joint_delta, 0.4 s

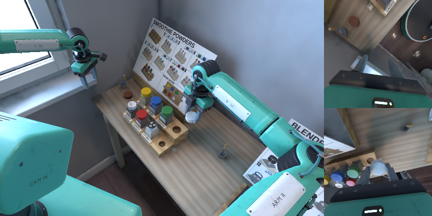R joints 89 37 -84 95 -84 95 -86, 598 -154 989, -10 7 -99, -57 -82 0, 47. L joints 117 49 -124 96 -73 76 130, 615 329 992, 0 0 -100, -100 -1 0, 62. Torso joints 608. Base. Camera 64 -219 1624, 62 22 -75, 36 -93 2

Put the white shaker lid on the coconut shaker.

R507465505512507524384497
